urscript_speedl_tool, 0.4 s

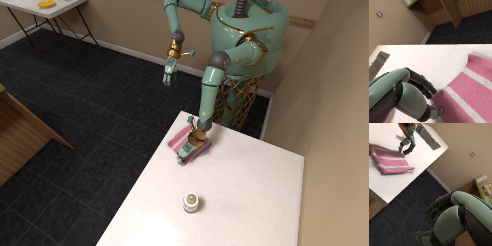R -66 581 661, 0 100 0, -51 0 -86, 36, tips 13 15 104, 18 64 105, 3 64 105. L 3 688 301, 7 100 6, 73 -9 67, 21, tips 13 -23 104, 18 -57 105, 3 -57 105. Camera 714, 0 82 57, 100 0 0

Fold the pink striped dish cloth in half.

speedl(in_tool([0.000, 0.000, 0.000, 0.00, 0.00, 0.00]), a=5) # right
rq_move(139) # right
set_thumb([0.000, 0.000, 0.000]) # right
set_index([0.000, 0.000, 0.000]) # right
set_middle([0.000, 0.000, 0.000]) # right
speedl(in_tool([-0.001, -0.003, 0.020, 0.07, -0.01, 0.00]), a=5) # left
rq_move(186) # left
set_thumb([0.000, 0.000, 0.000]) # left
set_index([0.000, 0.000, 0.000]) # left
set_middle([0.000, 0.000, 0.000]) # left
